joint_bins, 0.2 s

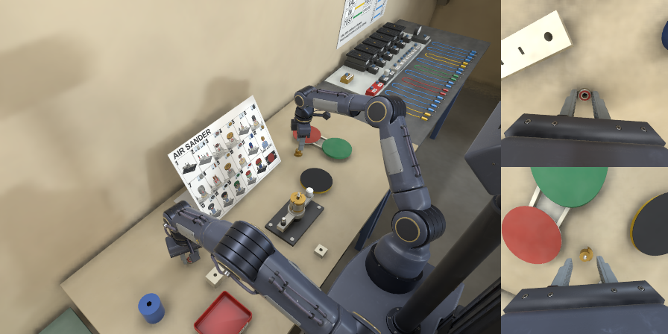R joints 18 44 3 60 -23 72 -50, 579 -404 62, 0 0 -100, -65 76 0, 46. L joints -3 47 -6 76 -18 58 -20, 573 229 18, 0 1 -100, 48 88 1, 28. Torso joints 480. Base. Camera 89 508 969, 44 -54 -72, -77 -63 -1

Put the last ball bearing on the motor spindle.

128 128 128 128 128 128 128 107 128 128 128 128 128 128 128 30 128 128 128 128
